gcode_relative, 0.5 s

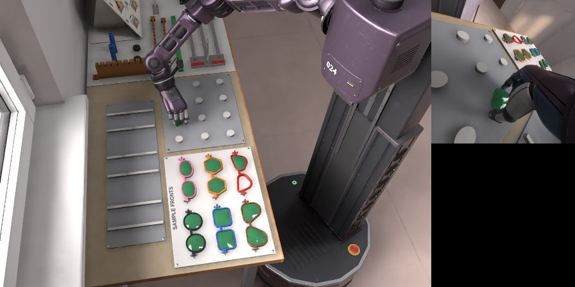R 361 -368 16, 0 2 -100, -1 100 2, 28, tips 13 11 105, 13 68 106, 5 36 62, -8 34 56, -18 32 50. Base. Camera 761 428 1119, -32 -48 -82, -83 55 1

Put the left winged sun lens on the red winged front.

G91 G1 X0.0 Y0.0 Z0.0 A0.0 B0.0 C0.0 S12.7
M100 (thumb) 0.0 1.2 -0.4
M100 (index) 0.0 -1.4 0.0
M100 (middle) 0.0 0.4 -1.7
M100 (ring) 0.1 -0.5 -2.6
M100 (little) 0.0 1.0 -2.3
